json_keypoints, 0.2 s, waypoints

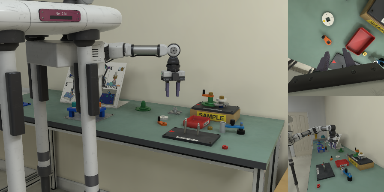R 742 -40 159, 0 0 -100, 82 -57 0, 41. Base. Camera -543 -990 500, 73 65 -21, 67 -75 1
{"arm": {"points": [742.2, -40.6, 279.4, 717.3, -23.1, 159.4, 767.0, -57.8, 159.3]}, "base": [0.0, 0.0, 0.000]}

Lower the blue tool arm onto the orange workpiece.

{"arm": {"points": [755.1, -89.3, 276.6, 728.8, -73.7, 156.7, 781.1, -104.4, 156.6]}, "base": [0.1, 0.1, 0.000]}
